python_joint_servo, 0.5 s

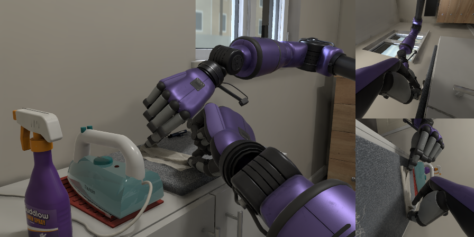R joints -35 118 58 103 94 -32 -41, 958 -445 862, 66 -20 -73, 34 94 5, 12, tips 26 54 218, 27 109 219, 11 76 130, -18 70 115, -37 68 105. L joints 86 11 -63 87 104 -24 -77, 852 -294 854, 50 -73 -47, 41 67 -61, 0, tips 26 -70 216, 30 -92 217, 11 -79 110, -18 -75 98, -39 -73 89. Torso joints 131. Camera 949 470 1112, -6 -98 -20, -100 7 -1
right.servo_j([-0.615, 2.066, 1.020, 1.797, 1.643, -0.551, -0.711])
right.gripper.move(0.012)
right.move_thumb(0.026, 0.054, 0.218)
right.move_index(0.027, 0.109, 0.219)
right.move_middle(0.011, 0.076, 0.130)
right.move_ring(-0.018, 0.070, 0.115)
right.move_little(-0.037, 0.068, 0.105)
left.servo_j([1.496, 0.191, -1.100, 1.512, 1.820, -0.427, -1.340])
left.gripper.move(0.000)
left.move_thumb(0.026, -0.070, 0.216)
left.move_index(0.030, -0.092, 0.217)
left.move_middle(0.011, -0.079, 0.110)
left.move_ring(-0.018, -0.075, 0.098)
left.move_little(-0.039, -0.073, 0.089)
torso.move(0.131)

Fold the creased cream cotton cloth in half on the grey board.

right.servo_j([-0.616, 2.066, 1.019, 1.796, 1.645, -0.551, -0.715])
right.gripper.move(0.013)
right.move_index(0.026, 0.110, 0.219)
right.move_little(-0.037, 0.069, 0.104)
left.move_thumb(0.029, -0.092, 0.208)
left.move_index(0.033, -0.073, 0.209)
left.move_middle(0.011, -0.078, 0.110)
left.move_ring(-0.018, -0.075, 0.097)
left.move_little(-0.037, -0.073, 0.090)
